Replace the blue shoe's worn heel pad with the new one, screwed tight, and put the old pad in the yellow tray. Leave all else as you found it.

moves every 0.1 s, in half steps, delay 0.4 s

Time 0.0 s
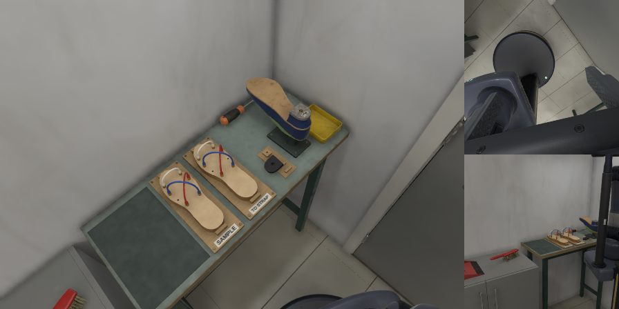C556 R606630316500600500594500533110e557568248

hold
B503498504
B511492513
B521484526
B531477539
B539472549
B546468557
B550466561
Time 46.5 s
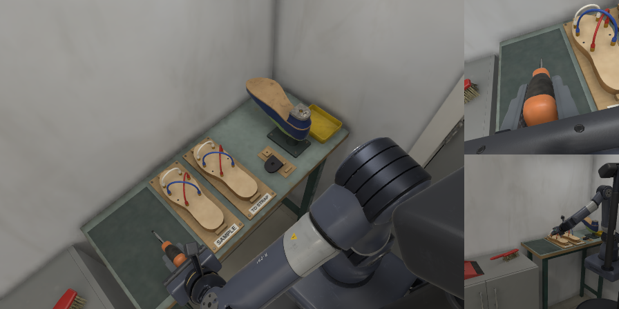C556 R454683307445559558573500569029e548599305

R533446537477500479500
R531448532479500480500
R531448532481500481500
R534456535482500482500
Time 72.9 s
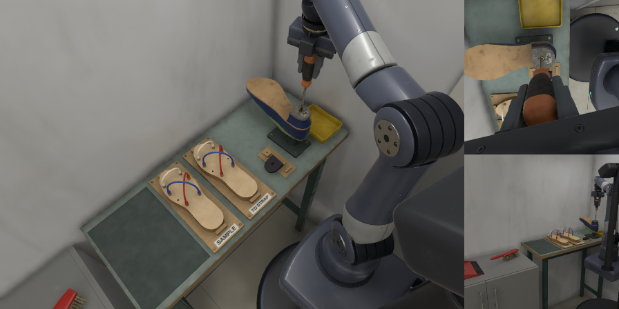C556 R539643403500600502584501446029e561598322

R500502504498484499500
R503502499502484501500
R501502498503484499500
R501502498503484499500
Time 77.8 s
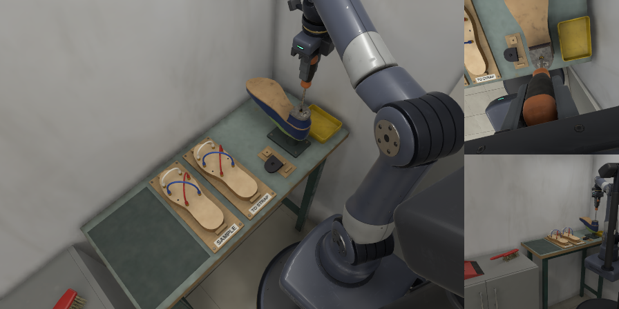C556 R539644403499600502564500577029e561598322

R499508502498462499500
R499508502498462499500
R503508504497464501500
R504506500499464502500
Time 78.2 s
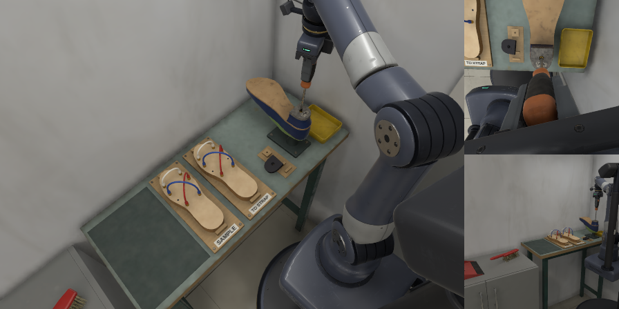C556 R539644403498600502541499591029e562598321

R501506498500464500500
R498508499501464498500
R499508502498464499500
R499508502498464499500
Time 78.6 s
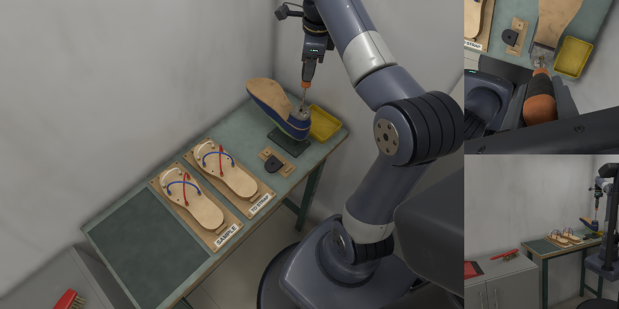C556 R539644403497600501514500599029e561598322

R501506498500464500500
R501506498500462500500
R501508498500462500500
R499508502498464499500
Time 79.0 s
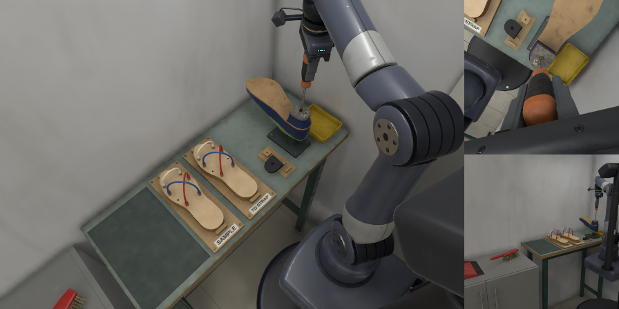C556 R539644403498600501487499599029e561598322

R499508502498464499500
R501508498500464500500
R500506500500464500500
R501506498500464500500
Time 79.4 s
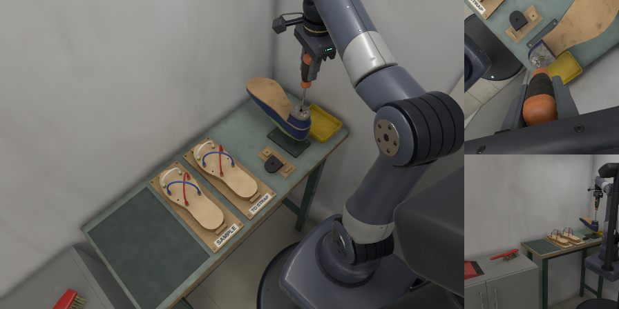C556 R539644403498600501461499592029e561598322

R499508502498462499500
R501508498500462500500
R501508498500464500500
R501506498500464500500
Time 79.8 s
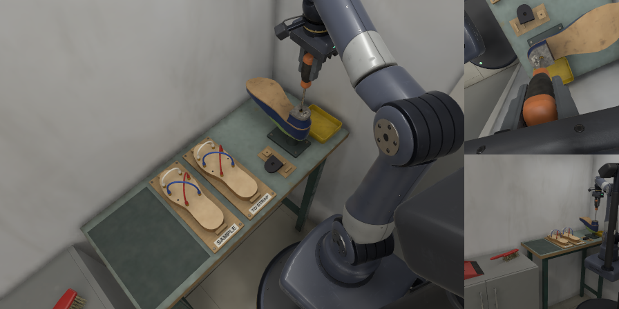C556 R539644403498600500438499578029e561598322

R499506502498464499500
R499502502498474499500
R503498504497492501500
R504496502499504502500
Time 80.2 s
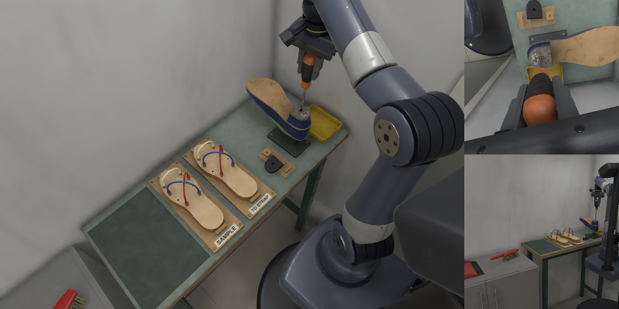C556 R539644403498600501419498558029e561598322

R500496500500508500500
R498496499501506498500
R502496501500504500500
R503494499
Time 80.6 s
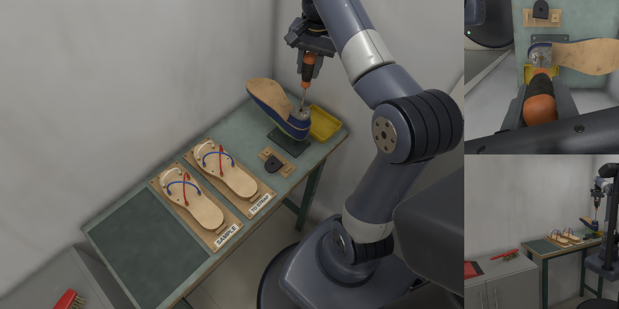C556 R539644403498600499414499551029e561598323

R503494499
hold
R500498500
hold
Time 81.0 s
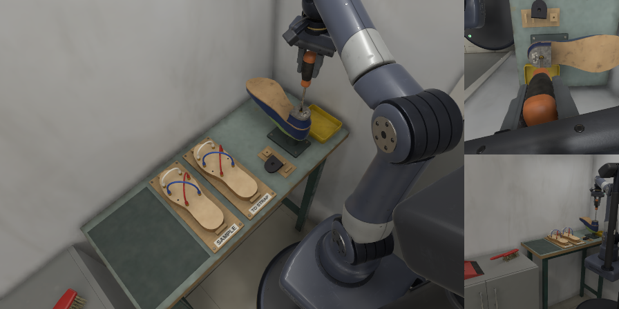C556 R539643403498600499415499553029e561598323

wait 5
R500498500500506500500
R500498500500536500500
R501500498500568500500
R501500498500582500500
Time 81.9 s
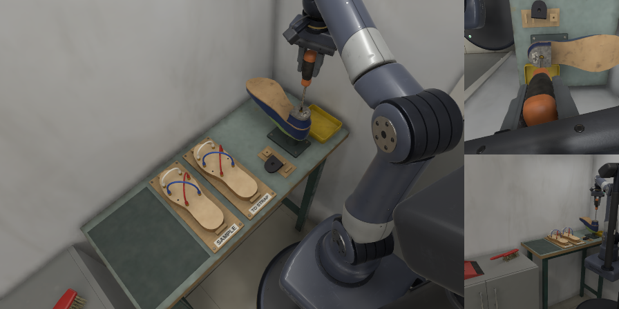C556 R539642403498600499415499553029e561598323

R499498502498582499500
R499498502498584499500
R500500500500584500500
R501498498500584500500
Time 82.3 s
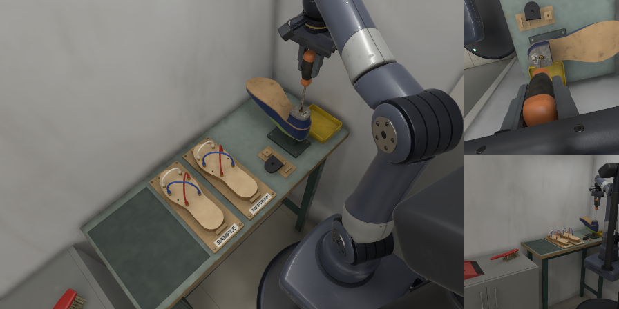C556 R539642403498600500438499579029e561598323

R501498498500584500500
R500500500500584500500
R500500500500584500500
R504498500499584502500
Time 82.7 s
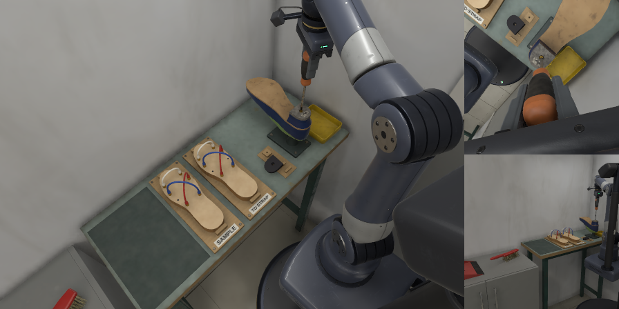C556 R539642403499600500498499600029e561598323

R503498499499584502500
R501500498500586500500
R501500498500584500500
R500500500500584500500
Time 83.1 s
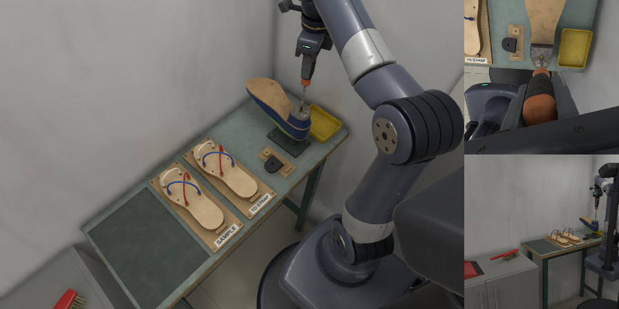C556 R539642403499600501558500582029e561598323

R499498502498584499500
R499498502498584499500
R500500500500584500500
R502500496502586501500
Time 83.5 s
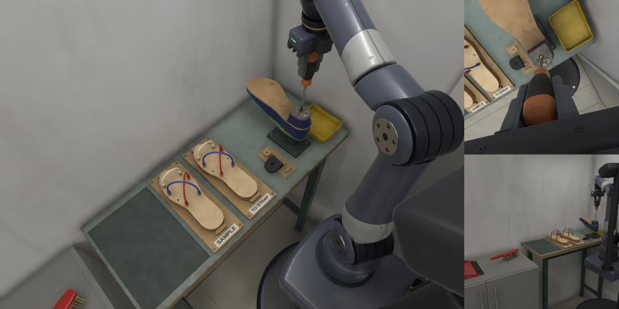C556 R539642403499600501592500538029e561598322

R500500500500578500500
R502498501499548502500
hold
hold
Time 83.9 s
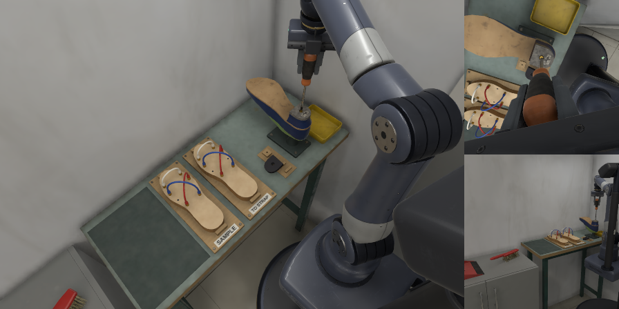C556 R539642403501600501594500467029e561598323

R501500498
hold
hold
hold
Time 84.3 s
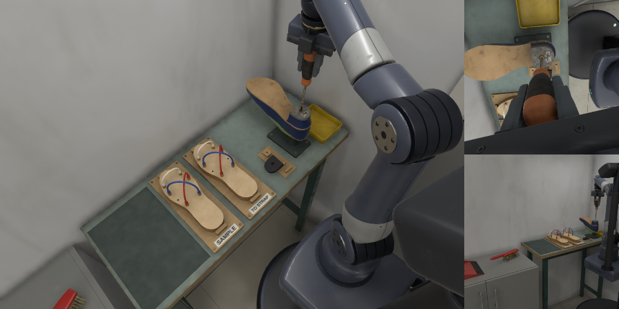C556 R539642403500600500581500441029e561598323

R502500501
R502502501
R500504500
R500504500
R500504500
R501504498
R501504498
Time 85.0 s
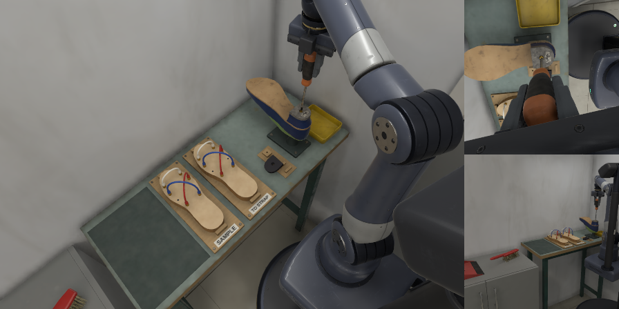C556 R539643403500600500581500441029e561598323

R500504500
hold
hold
R500504500500502500500
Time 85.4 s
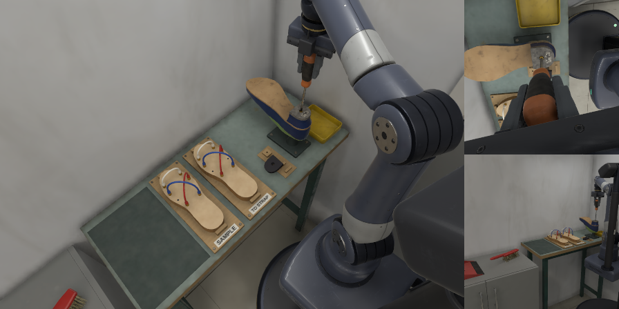C556 R539644403500600501581500441029e561598322

hold
R500506500
hold
hold
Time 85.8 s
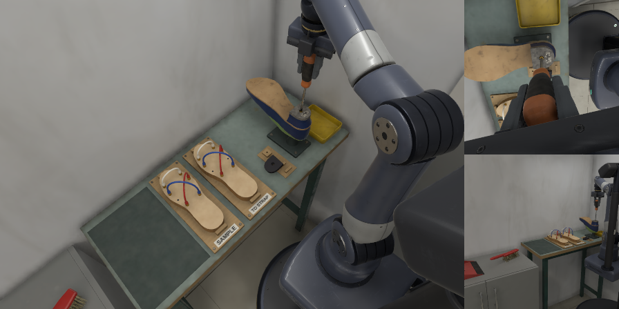C556 R539644403500600500581500441029e561598323

R502508501
R500508500500488500500
R500508500500466500500
R500506500500452500500
R500508500500446500500
R500508500500446500500
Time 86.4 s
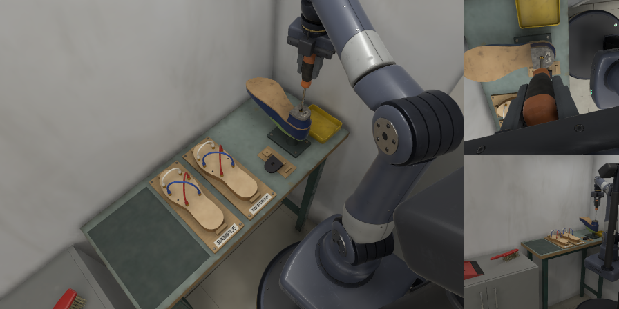C556 R539644403500600501581500442029e561598322

R499508502498446499500
R499506502498446499500
R500508500500448500500
R500508500500448500500
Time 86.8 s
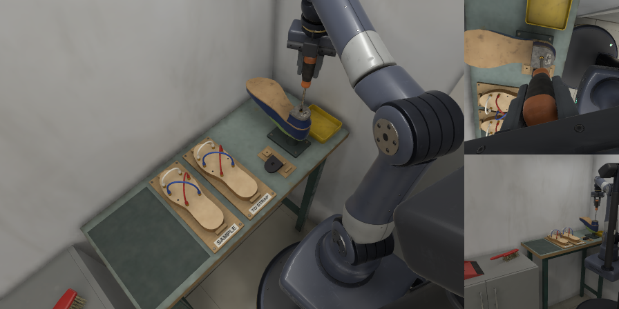C556 R539644403500600501595501469029e561598322

R500508500500446500500
R499508502498446499500
R500508500500446500500
R500508500500446500500
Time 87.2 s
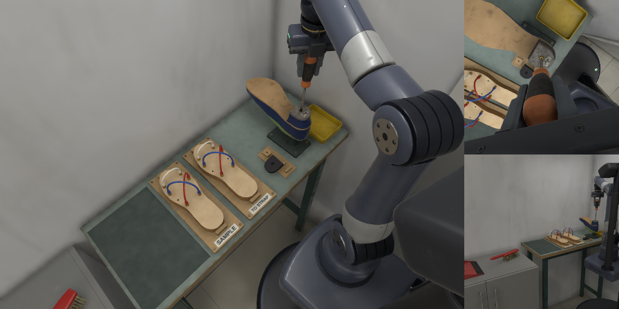C556 R539644403500600502599500513029e561598322

R500508500500446500500
R499508502498446499500
R499508502498446499500
R500508500500446500500
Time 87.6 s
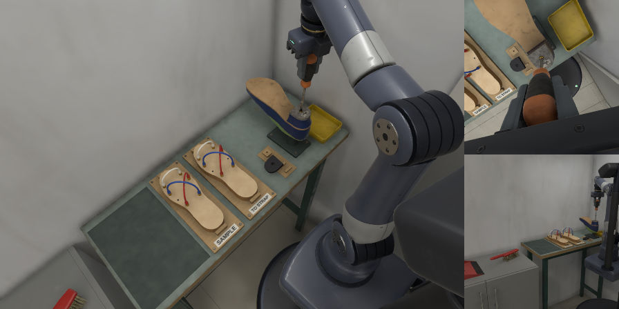C556 R539644403499600502586500551029e561598322

R504508502499446502500
R504508502499446502500
R502508501500448500500
R498508499501448498500
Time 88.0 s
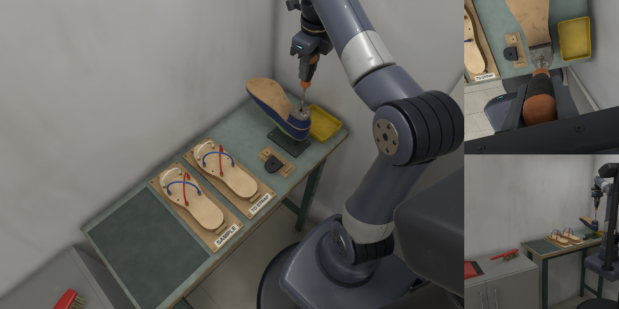C556 R539644403499600501559499580029e561598322

R498508499501446498500
R502508501500446500500
R499508502498448499500
R499508502498446499500
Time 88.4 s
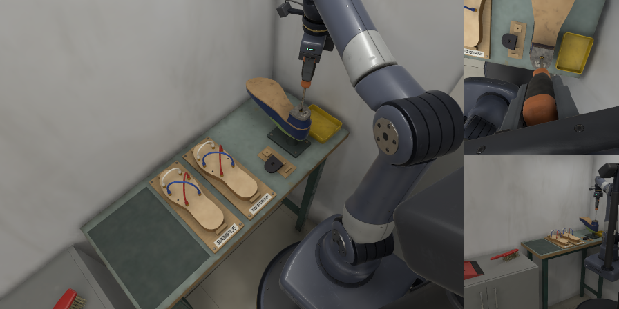C556 R539644403498600501523499597029e561598322

R502508501500446500500
R500508500500446500500
R502508501500446500500
R502508501500446500500
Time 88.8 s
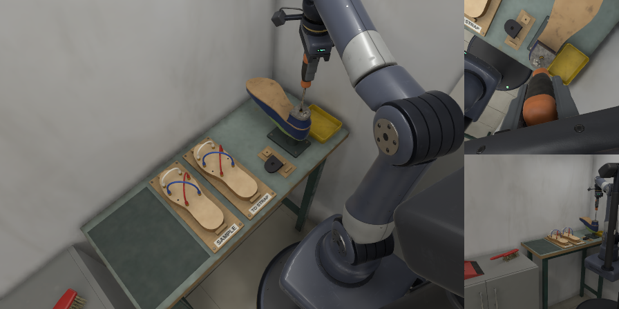C556 R539644403499600500484499599029e561598323

R500506500500448500500
R502508501500448500500
R502508501500446500500
R502502501500460500500
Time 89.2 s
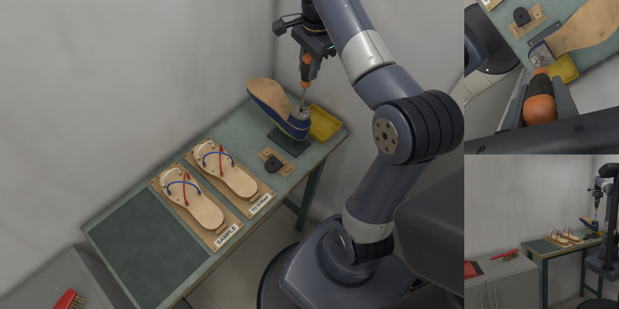C556 R539644403498600500450499587029e561598323

R500498500
R503496499500502500500
R503496499500510500500
R500496500
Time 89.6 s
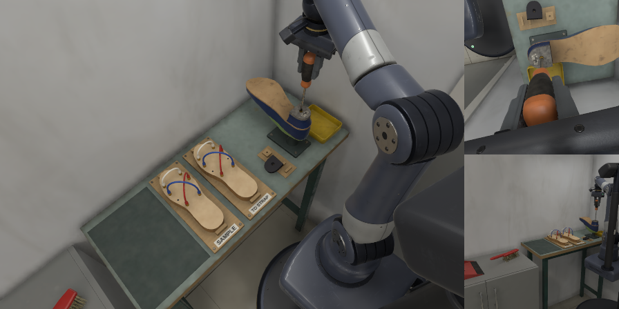C556 R539644403498600500418499558029e561598323

R500496500
R500494500
R502494501
R500496500
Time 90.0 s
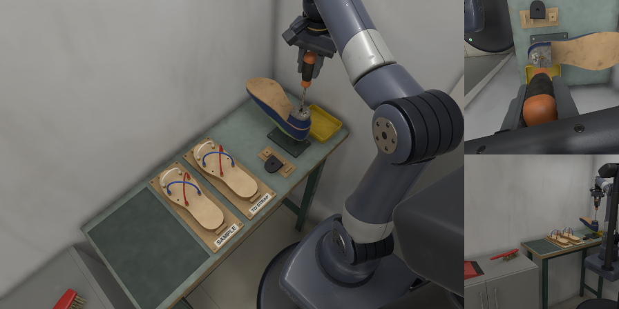C556 R539643403498600499419499559029e561598323

hold
hold
R503498499500502500500
hold
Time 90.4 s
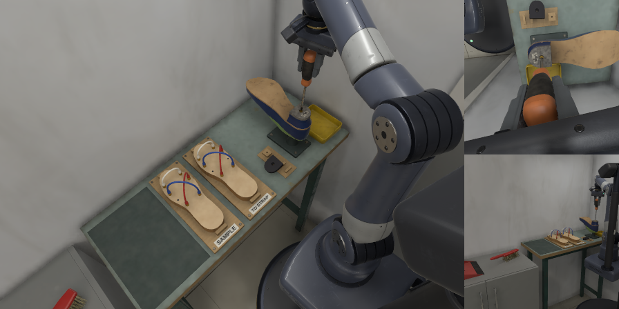C556 R539642403498600499419499559029e561598323

hold
hold
hold
hold
hold
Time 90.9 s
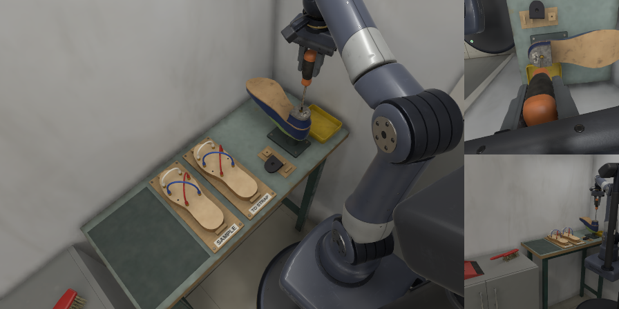C556 R539642403498600499420499559029e561598323

R502500501500518500500
R500498500500552500500
R501498498500576500500
R501498498500582500500
R499500502498584499500
R499500502498584499500
R500498500500584500500
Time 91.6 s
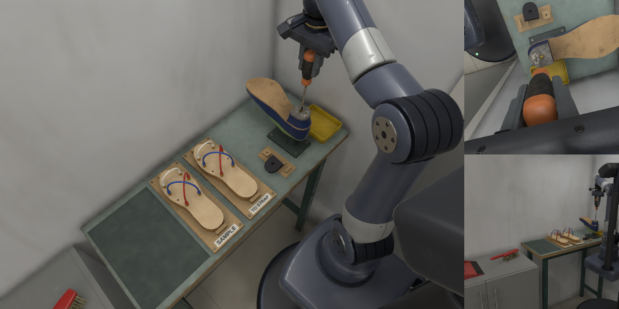C556 R539642403498600500438499578029e561598323

R501498498500584500500
R501498498500584500500
R500500500500586500500
R502500501499584502500
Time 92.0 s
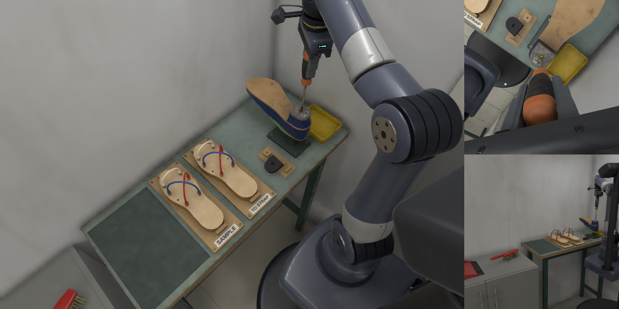C556 R539642403499600500504500600029e561598323

R502500501499582502500
R500498500500584500500
R501498498500586500500
R501500498500584500500
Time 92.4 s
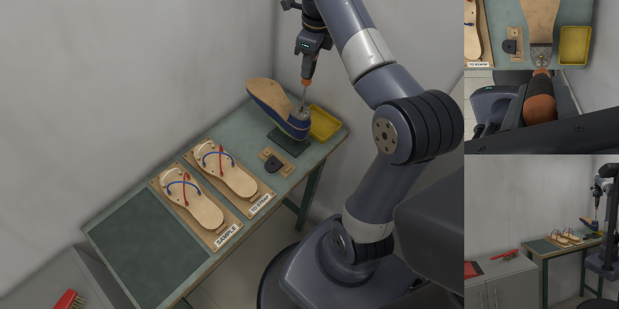C556 R539642403499600501564500577029e561598323

R501500498500584500500
R500498500500584500500
R500498500500584500500
R502498501499584502500
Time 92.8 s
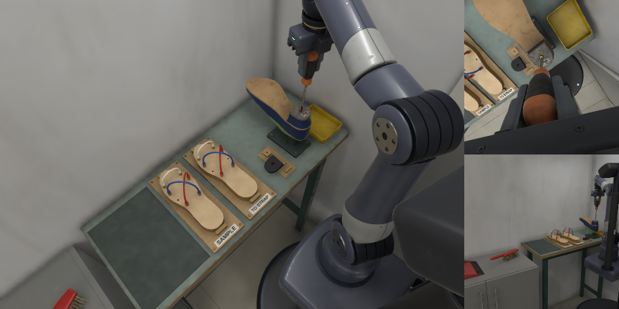C556 R539642403500600501597500524029e561598322

R503498499499584502500
R501500498500564500500
R500500500500532500500
R500498500500508500500
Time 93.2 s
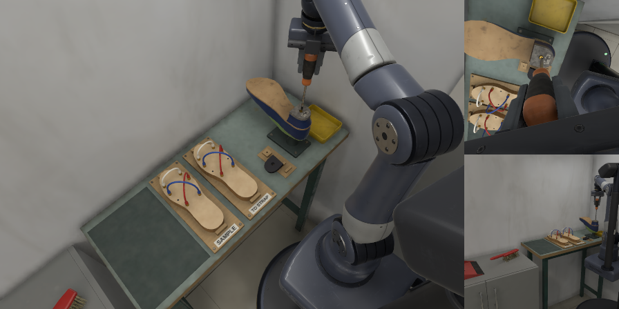C556 R539642403500600501595500468029e561598323

hold
hold
hold
hold
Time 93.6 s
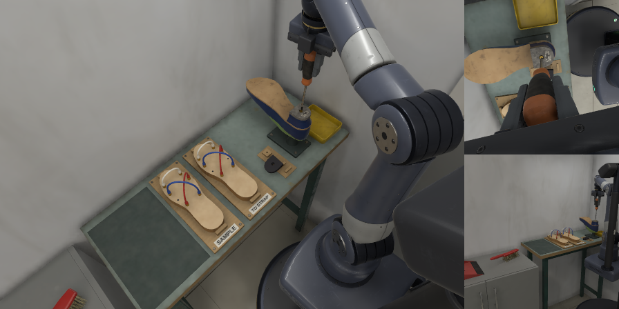C556 R539642403500600501576500435029e561598323

hold
R500500500
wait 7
R500500500
R500502500
R500504500
R501504498
R501504498
R500504500
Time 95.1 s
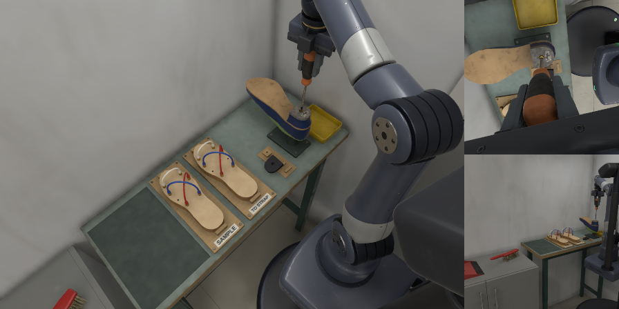C556 R539642403500600501576500435029e561598323

R500504500
R500504500
R500504500
hold
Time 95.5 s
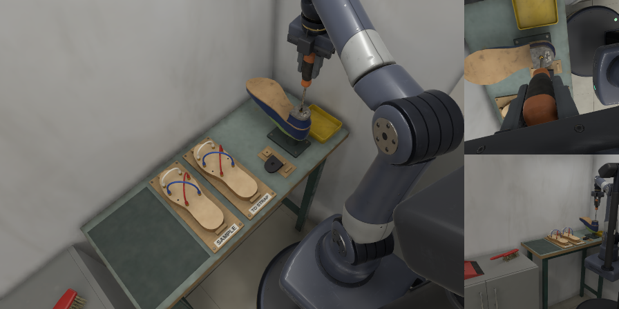C556 R539643403500600501576500435029e561598322

hold
R503504499
hold
R501506498
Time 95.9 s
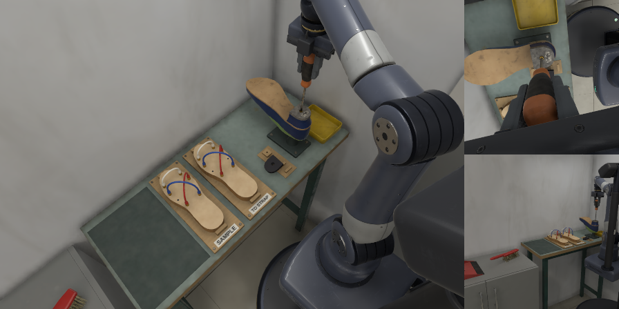C556 R539644403500600501576500435029e561598322

R500506500
hold
R499508502498488499500
R499508502498466499500
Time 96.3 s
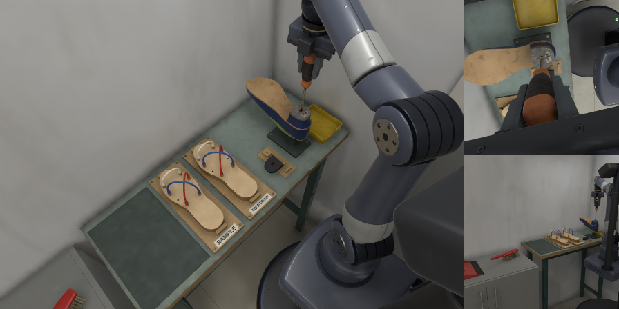C556 R539644403500600501576501435029e561598322

R501508498500452500500
R501508498500448500500
R499506502498448499500
R501508503498446499500
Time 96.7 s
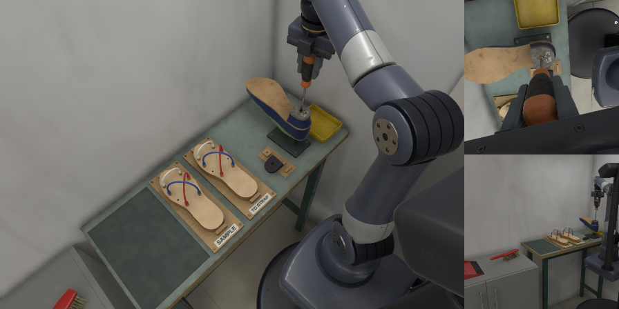C556 R539644403501600501583500445029e561598323

R501508498500446500500
R501508498500448500500
R499506502498446499500
R499508502498446499500
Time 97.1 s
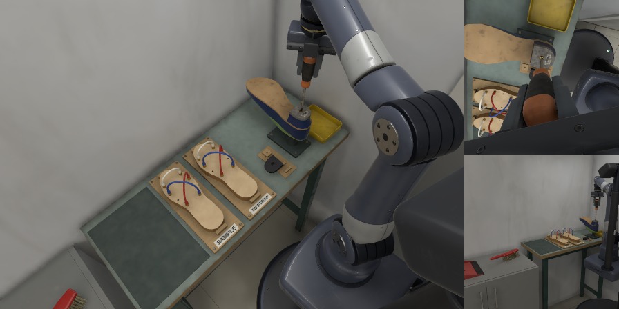C556 R539644403500600501598500481029e561598322

R501508498500446500500
R501508498500446500500
R503508504497446501500
R501508503498448499500
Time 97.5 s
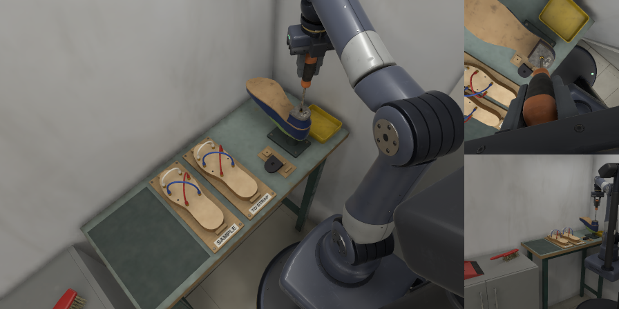C556 R539644403500600501598500521029e561598322

R502508501500448500500
R502508501500446500500
R499506502498446499500
R497508501499446497500
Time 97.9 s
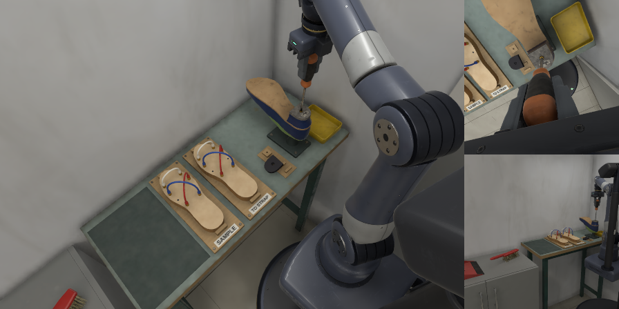C556 R539644403499600501585500553029e561598322

R500508500500446500500
R500508500500448500500
R500508500500448500500
R500506500500446500500
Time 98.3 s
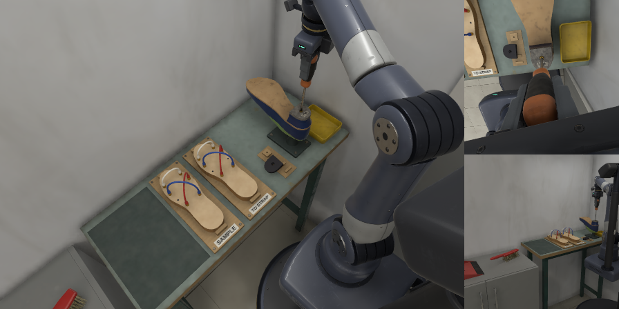C556 R539644403499600501553500585029e561598322

R500508500500446500500
R500508500500446500500
R500508500500446500500
R501508498500446500500
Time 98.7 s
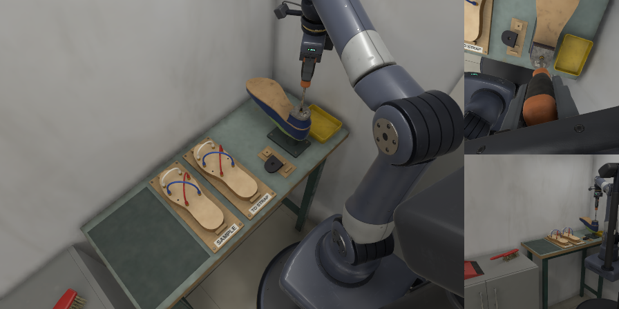C556 R539644403499600501516499599029e561598322

R501508498500446500500
R499508502498448499500
R499508502498446499500
R503508504497444501500
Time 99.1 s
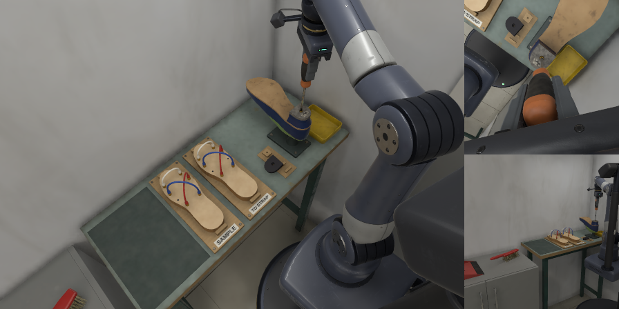C556 R539644403499600501475499597029e561598322

R504508502499446502500
R500508500500446500500
R498502499501460498500
R501496498500486500500
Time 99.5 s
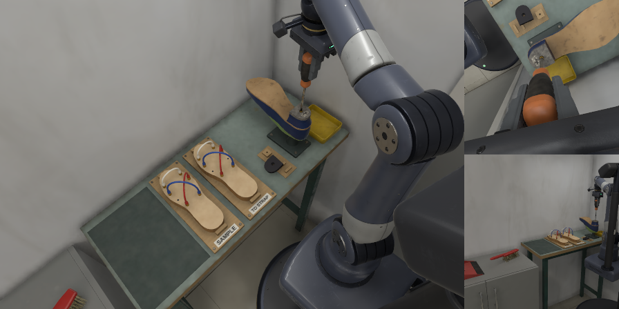C556 R539644403498600500440499580029e561598323

R504496500499504502500
R500496500500508500500
R500498500500506500500
R500496500
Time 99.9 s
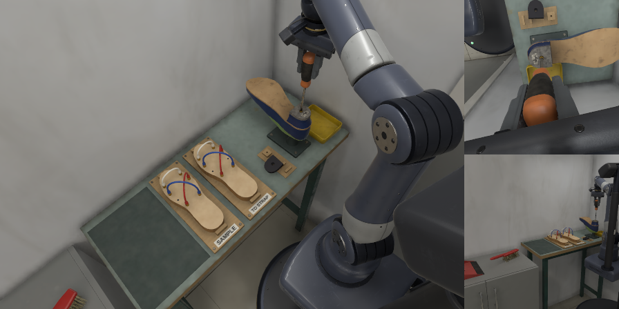C556 R539643403499600500421499561029e561598323

R500494500500502500500
R500494500
hold
R503498499
